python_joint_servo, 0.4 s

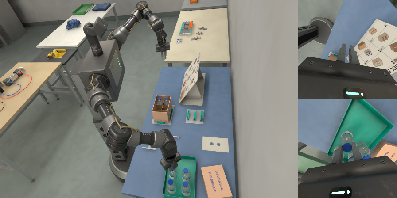R joints 94 63 -123 86 -60 4 -11, 471 -540 113, 1 0 -100, 82 57 1, 27. L joints 122 51 -122 125 -74 13 78, 431 348 297, 0 0 -100, 99 13 0, 12. Torso joints 879. Base. Camera 564 -1090 1222, -17 71 -69, 98 7 -17
right.servo_j([1.645, 1.094, -2.155, 1.509, -1.047, 0.065, -0.189])
right.gripper.move(0.027)
left.servo_j([2.135, 0.887, -2.133, 2.181, -1.286, 0.223, 1.356])
left.gripper.move(0.012)
torso.move(0.879)
base.move(0.000, 0.000, 0.000)

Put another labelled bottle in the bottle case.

right.servo_j([1.765, 1.126, -2.116, 1.619, -1.193, 0.067, -0.138])
right.gripper.move(0.000)
left.servo_j([2.135, 0.889, -2.134, 2.182, -1.286, 0.223, 1.355])
